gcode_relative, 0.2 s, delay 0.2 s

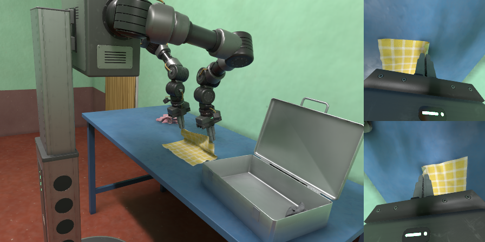R 520 -138 111, 28 -8 -96, -96 -4 -28, 2. L 513 107 94, 28 1 -96, 96 4 28, 2. Base. Camera -268 -1038 541, 54 79 -29, 84 -54 8

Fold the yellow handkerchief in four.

T1 G91 G1 X-13.0 Y-2.5 Z-7.6 A0.1 B-1.4 C0.0 S0.0
T2 G91 G1 X-11.0 Y-2.1 Z-6.5 A0.0 B-1.4 C0.0 S5.1
